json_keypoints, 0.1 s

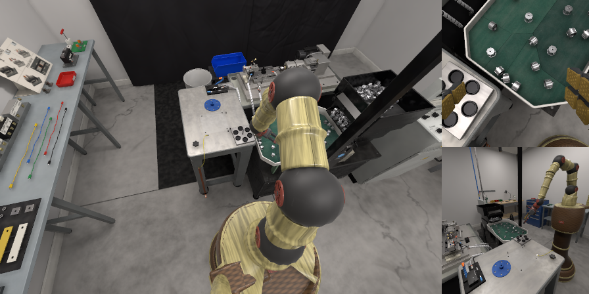R 563 -296 158, 30 -48 -83, -86 -52 -1, 132. Base. Camera 43 167 1036, 50 -17 -85, -32 -95 0
{"arm": {"points": [527.2, -238.6, 257.1, 627.9, -256.6, 158.5, 497.9, -335.3, 157.2]}, "base": [0.0, 0.0, 0.000]}

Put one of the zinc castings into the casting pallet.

{"arm": {"points": [535.5, -223.3, 256.3, 636.8, -228.8, 157.0, 516.5, -321.6, 155.5]}, "base": [0.1, 0.1, 0.000]}
